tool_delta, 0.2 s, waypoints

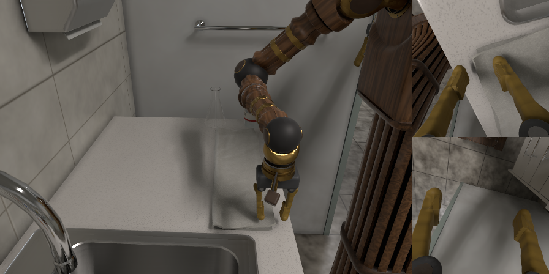R 562 282 1043, 0 100 -1, -100 0 6, 100. L 151 501 562, 1 100 5, -100 0 6, 36. Camera 538, 0 47 88, 100 1 0

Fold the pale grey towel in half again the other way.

R500500500 L500502515500500500500
